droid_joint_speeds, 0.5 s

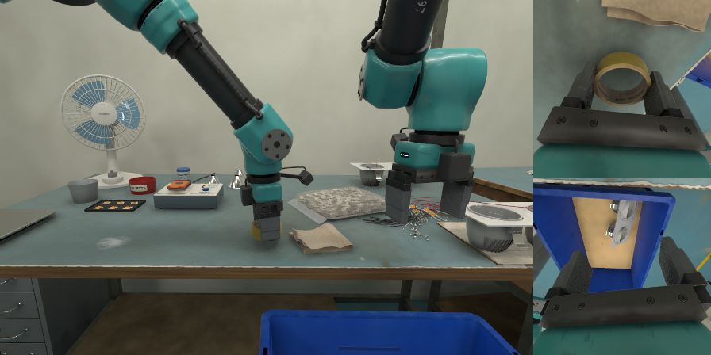R joints -2 45 90 -28 49 -24, 694 -278 131, 0 -1 -100, 71 -71 0, 90. L joints -20 61 89 -29 38 -1, 687 7 38, 4 -4 -100, -71 -71 0, 63. Camera 223 -285 277, 82 52 -23, 53 -85 1

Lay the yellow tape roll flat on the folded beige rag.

[0.00, 0.00, 0.00, 0.00, 0.00, 0.00, 0.04, -0.01, -0.01, -0.02, 0.02, 0.03, -0.01, 0.44]
